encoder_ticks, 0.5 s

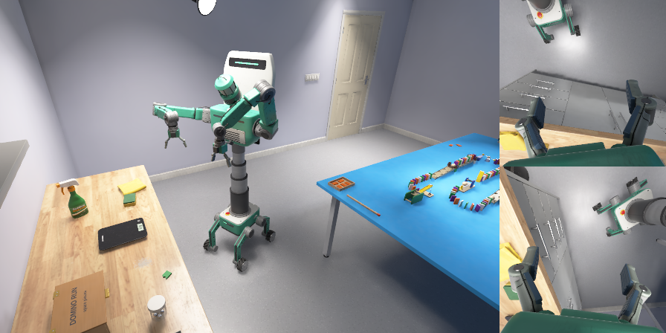R joints 105 44 89 116 -76 -94 27, 431 -210 351, -1 0 -100, -71 71 1, 116. L joints 153 14 25 116 -32 -48 40, 431 209 352, 0 0 -100, -1 100 0, 115. Torso joints 367. Base. Camera 1512 1231 1103, -71 -53 -46, -60 80 0
3239,2548,3065,3364,1181,980,2358,116,3793,2212,2328,3366,1688,1496,2499,115,367,0,0,2048

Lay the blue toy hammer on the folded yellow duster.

3239,2550,3065,3366,1180,981,2359,116,3793,2210,2329,3367,1688,1496,2500,115,367,-132,86,2184
